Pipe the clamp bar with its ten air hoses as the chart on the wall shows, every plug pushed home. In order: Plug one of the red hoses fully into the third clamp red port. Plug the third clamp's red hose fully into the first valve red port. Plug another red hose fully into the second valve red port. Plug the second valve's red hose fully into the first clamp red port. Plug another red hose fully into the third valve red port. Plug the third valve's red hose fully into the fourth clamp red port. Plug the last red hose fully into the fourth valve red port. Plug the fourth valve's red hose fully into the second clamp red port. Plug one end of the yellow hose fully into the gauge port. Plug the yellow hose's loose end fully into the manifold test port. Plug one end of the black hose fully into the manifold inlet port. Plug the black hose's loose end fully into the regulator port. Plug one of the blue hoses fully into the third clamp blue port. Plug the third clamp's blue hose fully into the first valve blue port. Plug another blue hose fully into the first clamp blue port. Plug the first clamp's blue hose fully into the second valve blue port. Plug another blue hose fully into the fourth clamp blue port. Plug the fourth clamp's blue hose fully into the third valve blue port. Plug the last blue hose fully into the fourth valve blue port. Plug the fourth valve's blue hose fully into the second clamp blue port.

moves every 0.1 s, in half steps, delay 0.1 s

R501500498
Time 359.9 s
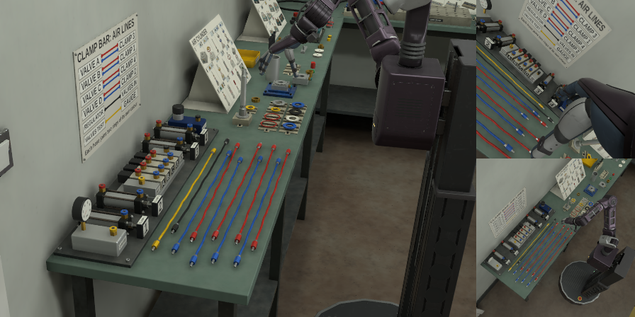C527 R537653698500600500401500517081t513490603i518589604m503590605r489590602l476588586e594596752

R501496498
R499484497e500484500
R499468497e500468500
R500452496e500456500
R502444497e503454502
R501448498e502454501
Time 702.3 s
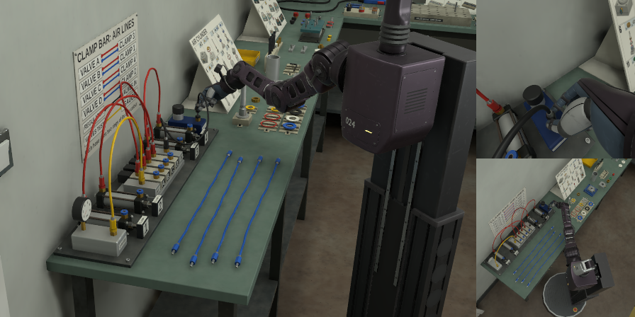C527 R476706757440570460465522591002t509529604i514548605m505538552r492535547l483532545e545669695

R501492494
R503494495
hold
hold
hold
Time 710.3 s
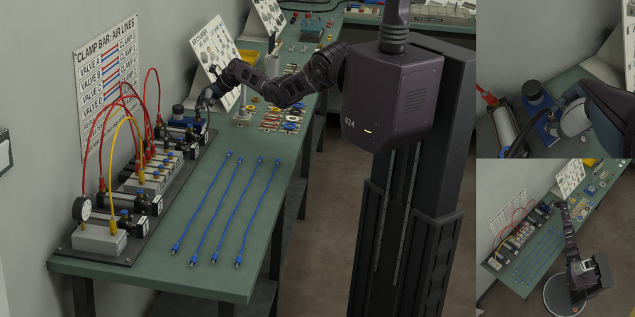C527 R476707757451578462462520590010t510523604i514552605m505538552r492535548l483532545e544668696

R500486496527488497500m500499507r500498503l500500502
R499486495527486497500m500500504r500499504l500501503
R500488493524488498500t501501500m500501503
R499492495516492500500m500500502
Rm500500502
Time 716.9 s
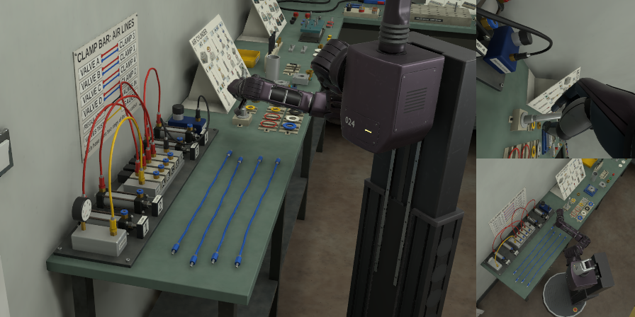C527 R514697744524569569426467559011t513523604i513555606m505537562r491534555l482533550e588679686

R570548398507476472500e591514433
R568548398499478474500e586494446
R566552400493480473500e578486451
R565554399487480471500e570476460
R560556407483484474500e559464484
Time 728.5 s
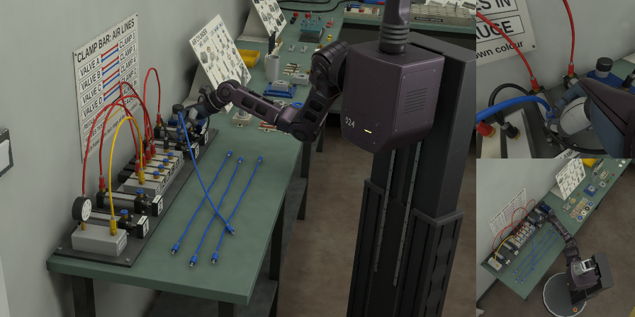C527 R464707711448572455449515584003t512528604i513549606m506538553r492536547l483532545e559687681

hold
R499502497
hold
hold
hold
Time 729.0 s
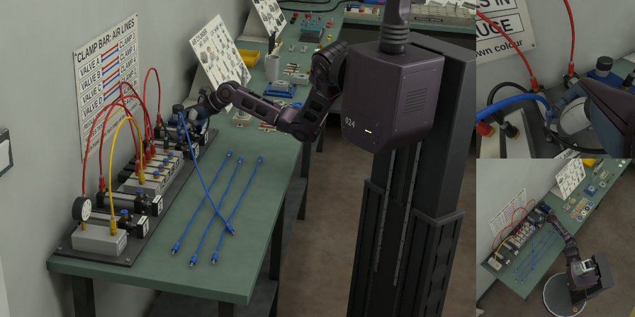C527 R464707711448572455449515584003t513528604i513549606m506538553r492536547l483532545e558687681

hold
hold
hold
R501504498
R501508498499500502500
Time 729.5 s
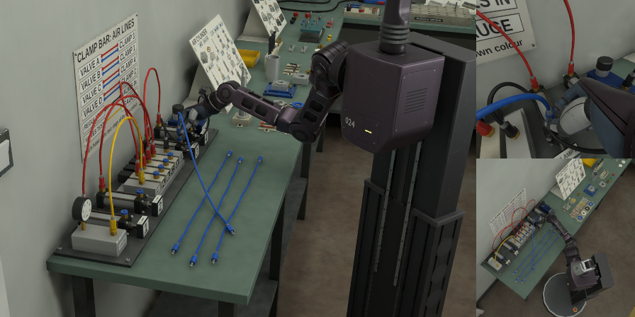C527 R464707711448572455449515584003t513528604i513549606m506538553r492536547l483532545e558687681

R501512498
R500514496499500502500
R500514496
R500514496
hold
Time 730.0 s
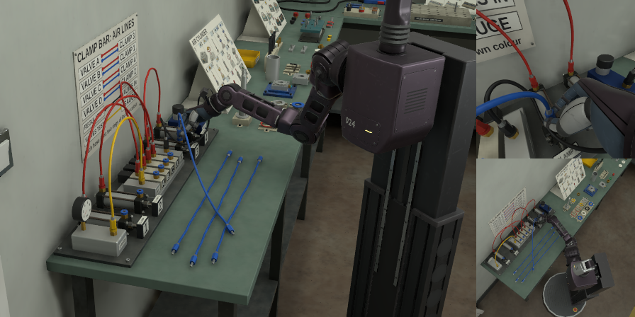C527 R464709711446571455448515584003t514528604i513549605m506538553r492536547l483532545e559687680

hold
R500510496498500499500
hold
hold
R500504496t500510497i502490497l499500500
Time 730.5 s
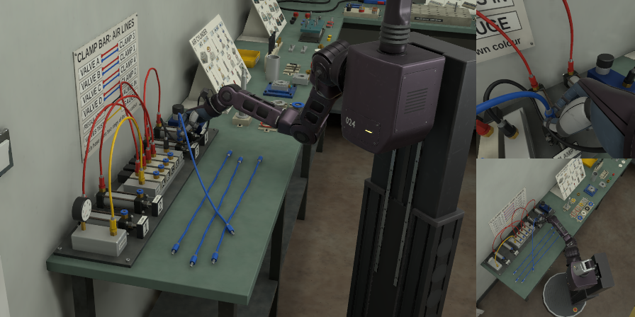C527 R464709711446571454448515584003t514528604i513549605m506538553r492536547l483532545e559687680

R500500496t499500500i500499500l500500501
Rt500498500i500502500l501500500
R498500496503500499500t500496500i499504500l501500500
R498492496513496494500t500497500
R498482496525492489500
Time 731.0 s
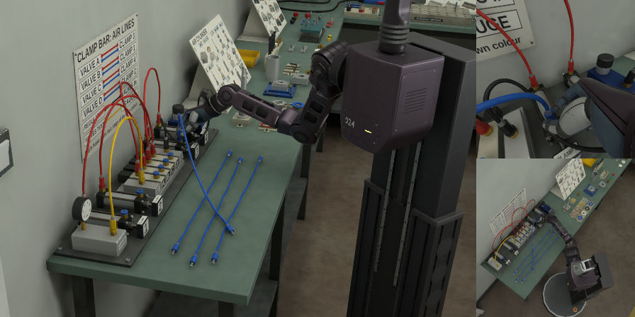C527 R464709711448573456448513584009t514524605i513552606m506538553r492536547l483532546e559687680

R498480496528492489500i500502500m500500502r500500501l500500501
R499482495525492489500t499500500m500499505r500500503l500500503
R499484495521494489500m500499504r500499504
R498486496520494491500m500499506r500498506
R498492496l500500501
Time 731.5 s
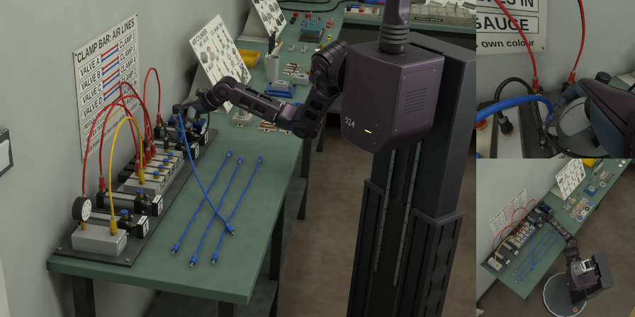C527 R464705711458586470443501582010t513524605i513554606m506537558r492535552l483532548e558685684

R499496497505498499500m499500504l500500501
Rr500500502
hold
Rm500500501l500501501
R501496498t499506500i500493500
R499492497
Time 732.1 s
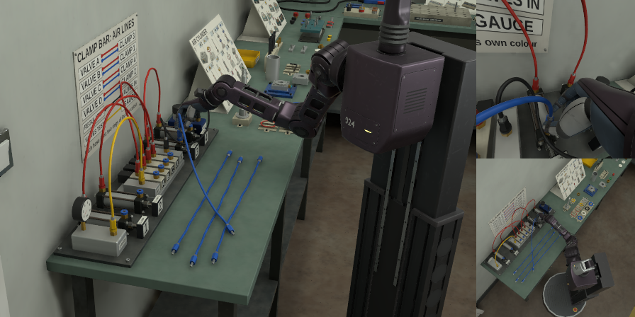C527 R464705711459586471443500582008t513525605i513553606m505537562r492534555l482533550e558684684

R500490496t500506500
Rt501504498i501495498
R501498498t500504499i500499499
hold
R501502498t501506499i501495499
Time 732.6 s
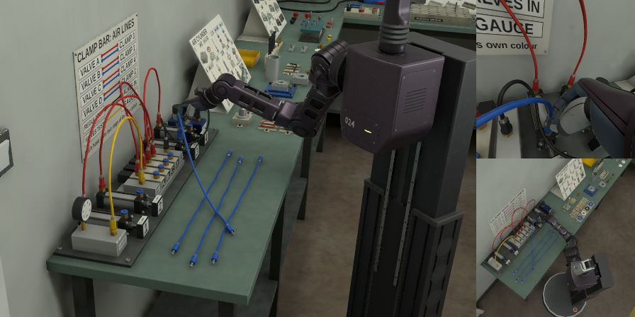C527 R464704711459586471443500582001t512529605i513548605m505537562r492534555l482533550e558684684

R501506498t502515495i503485495m500500498r500500498l500500498
R501510498t503523490i505477489m500500497
R501514498t502522491i503479490r500500497
R499518497t501518493i502483492m500500497l501500498
R498524499t501515494i502485494r500500498
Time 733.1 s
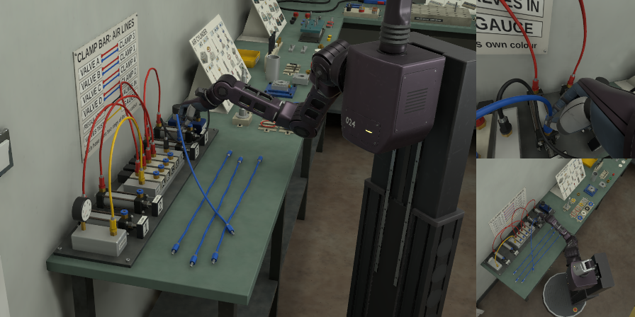C527 R464704711458586472443499582000t513530604i514546605m505537559r492534553l482533548e558684684

R500528500t501513495i502487495m500500497r500500498l501500498
R501530498t500512496i502489496r499500498l500500498
R501534498t499511496m500500497r499500498
R499538497t498508498i500493497r500500498l500500498
R500540496r500501499l500501499
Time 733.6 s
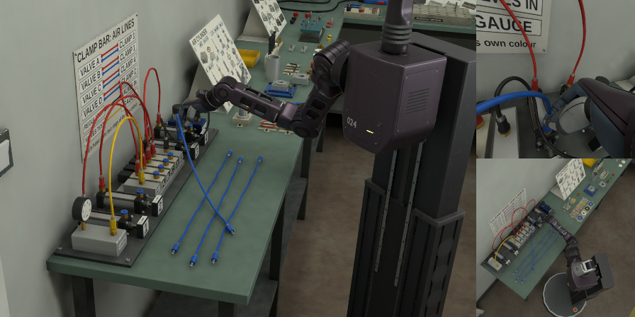C527 R464706712457586472443498582000t516530604i515546605m505537555r492534550l482533545e558685684

Rt497508498m500500501
R498532496m500500502r500501501l500501501
Ri500493498
R498522496m500500502r500500502l500500502
R496510495
R496498495m500500502
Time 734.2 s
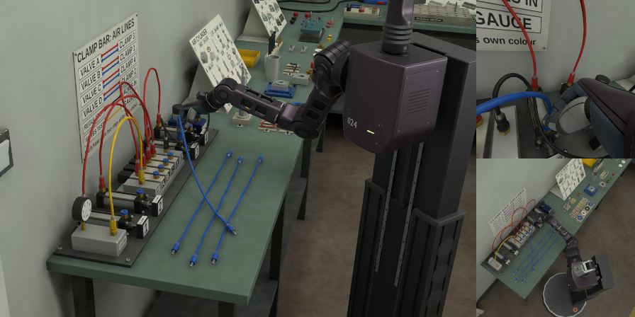C527 R464706711457586472443498582000t516529604i514546605m505537557r492535551l482534546e558685683

R499490495
R499488495t499510497i501492497
Rt500511497i502491497m500500499
Rt500512496i502489496m500500498r500500499l500500499
Rt501513495i502488495m500500497r500500498l500500498
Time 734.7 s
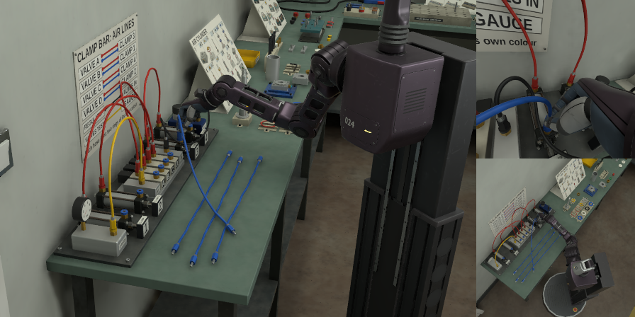C527 R464705711459587471443500582000t513529605i514546605m505537558r492535551l482534547e558685684

Rt500507498i501493498
Rt500506498i501494498m500500498
Rt500503499i500498499m500500501r500500501l501500501
R503496499t501498500i500504500m500501503r500499502l500500501
R510490503t501494500i499508500m500501504r500499506l501498503
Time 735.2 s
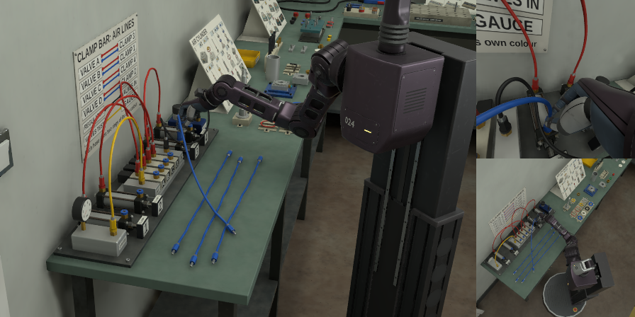C527 R464704711459586471443500582000t512529604i513547606m505537556r492535550l482534545e558685684

R520484510t501494500i499509500m500501503l500499504
R535484512i499506500m500500502
R553484508
R583486486m500500501
R602488461498498499500m500500501e597508481
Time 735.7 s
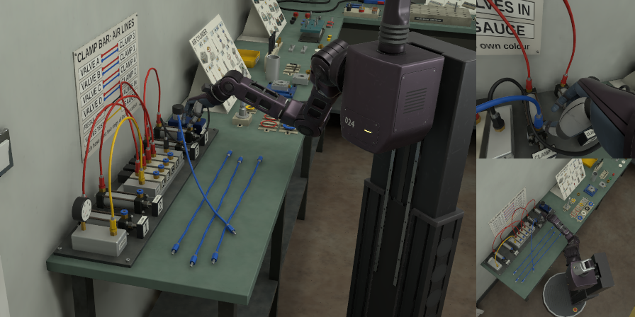C527 R472701713458586472443499582011t513523604i513555605m505538560r492534556l482533549e568685684

R604494431497490498500
R593502411495480497500m500499501e600498473
R574508391490474494500e592482487
R559512381484472488500e574466509
R543518377478476482500m500499501e545464522
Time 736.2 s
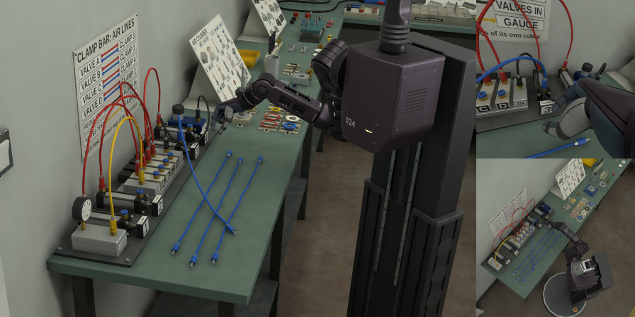C527 R496700693465586463433505574011t513523604i513555605m505537562r492534556l482533550e592682680

R532520375475480476500e519458539
R522520381473482470500e489450558
R515520388474486466500e462444573
R510520394474488461500e433446577
R506520396475490460500e408446573
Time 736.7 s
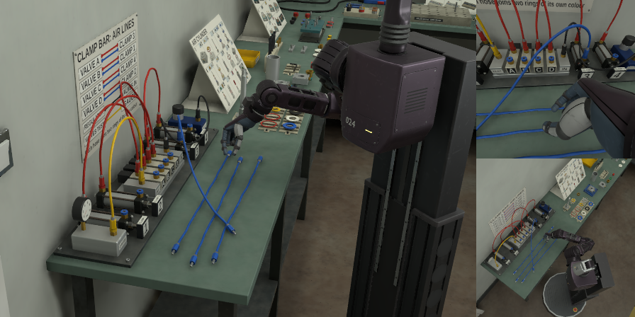C527 R503705664491581442427535559011t513523604i513555605m505536563r492534556l482533550e588671694

R499520400475492455500e382446565
R497520400478494452500e360444552
R495520399478494447500e342442534
R493520403482494445500e340446512
R491520409484496444500e342454488
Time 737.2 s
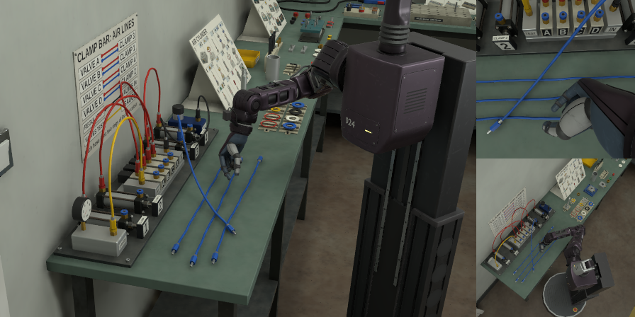C527 R504709638525564427446572544011t513523604i513555605m505536563r492534556l482533550e553658704

R489520417489498444500e361472468
R489518428491500448500e387492456
R488516437495500450500e412518445
R489514444497500454500e434534442
R489512447501500456500e446540438
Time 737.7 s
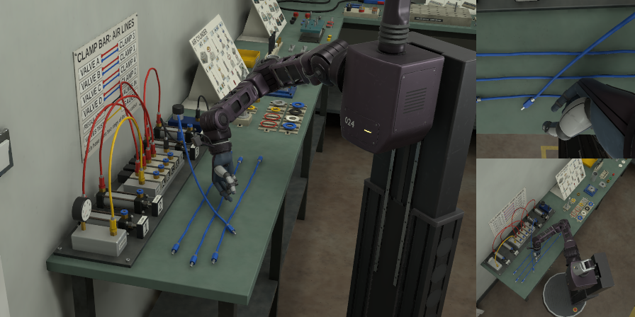C527 R503713619551539423484592536011t513523604i513555605m505536563r492534556l482533550e527658693

R491510453503502460500e454534440
R494510455505502461500e449516444
R497510461508504463500e444494450
R496508467510504464500e443480452
R495506474513506466500e446474454
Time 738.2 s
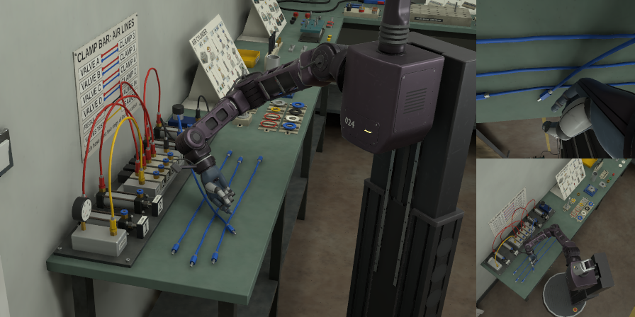C527 R502715608560522423518590540011t513523604i513555605m505536563r492534556l482533550e513661679

R495506476517508468500e447472452
R498506480521510468500e453472454
R500506484526510469500e458468454
R503504488530514469500e459470452
R502504492535518469500e464468455
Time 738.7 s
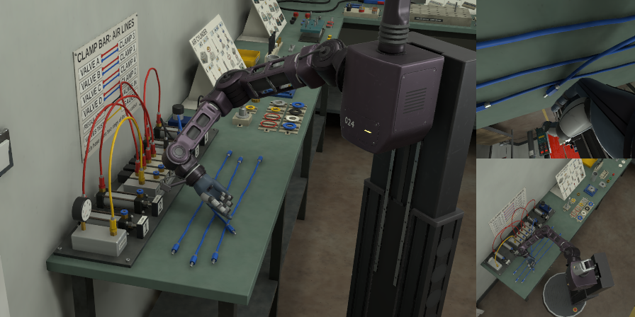C527 R501717603560518422545573551011t513523604i513555605m505536563r492534556l482533550e502654667

R505502499542520469500e471470462
R507502504547522472500e478474471
R508502510551526477500e486480485
R509502512551526481500
R511502513551528484500
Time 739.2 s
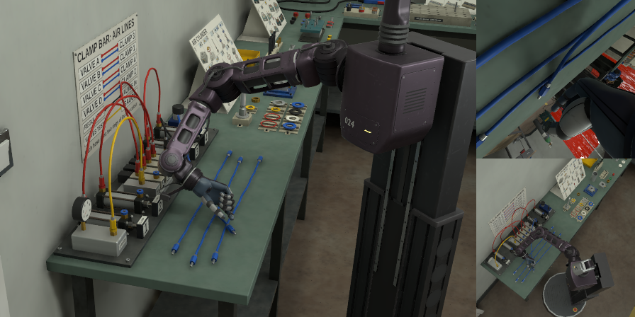C527 R501718603549535420571537560011t513523604i513555605m505536563r492534556l482533550e497648661

R511502513552528487500
R509504512550526490500
R507506511543522495500
R507510509532516498500
R506512506520510498500
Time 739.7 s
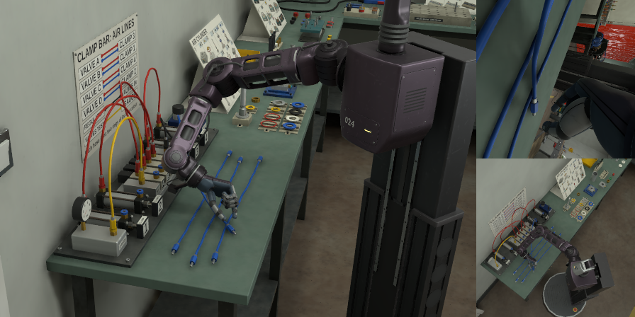C527 R502720607536563431586507551011t513523604i513555605m505536563r492534556l482533550e496645662

R505510503510506499500
hold
hold
hold
hold
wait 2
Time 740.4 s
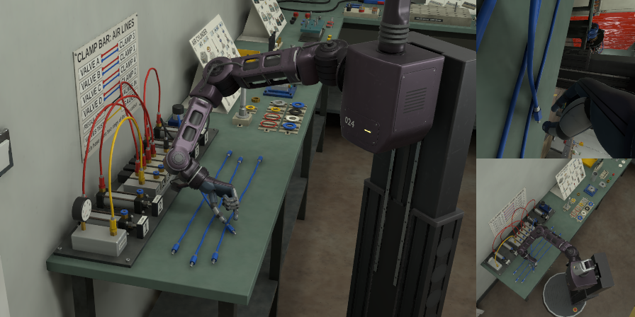C527 R503722608534567434587503548011t513523604i513555605m505536563r492534556l482533550e496645662

hold
R503510499499500502500t500503499i501496499
R503522499498500503500t500509498i501491498m500500498r500500498l500500499
R504526498t500504499i500496499m500500499r500500499l501500500
R504522498t501508498i501492498m500500498r500500498l500500499
R510512503t499496501i499505501m500500501r500500501l500500501
R516502507l500500501
